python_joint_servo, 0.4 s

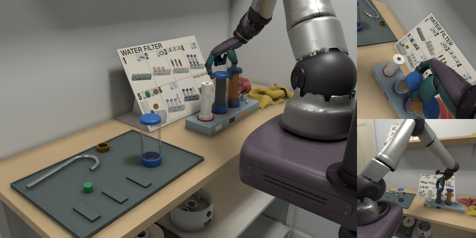R joints 39 37 -13 90 54 57 -108, 485 -298 175, 0 0 -100, 88 47 0, 48, tips 14 14 124, 24 77 125, 6 76 125, -10 40 62, -21 40 56. Torso joints 755. Base. Camera -124 648 484, 60 -70 -39, -76 -65 0
arm.servo_j([0.673, 0.648, -0.220, 1.567, 0.944, 1.001, -1.889])
arm.gripper.move(0.048)
arm.move_thumb(0.014, 0.014, 0.124)
arm.move_index(0.024, 0.077, 0.125)
arm.move_middle(0.006, 0.076, 0.125)
arm.move_ring(-0.010, 0.040, 0.062)
arm.move_little(-0.021, 0.040, 0.056)
torso.move(0.755)
base.move(0.000, 0.000, 0.000)

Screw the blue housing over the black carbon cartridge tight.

arm.servo_j([0.368, 0.484, -0.392, 1.874, 1.088, 0.333, -1.172])
arm.gripper.move(0.033)
arm.move_thumb(0.018, 0.051, 0.114)
arm.move_index(0.022, 0.059, 0.122)
arm.move_middle(0.005, 0.060, 0.120)
arm.move_ring(-0.010, 0.041, 0.058)
arm.move_little(-0.021, 0.040, 0.053)
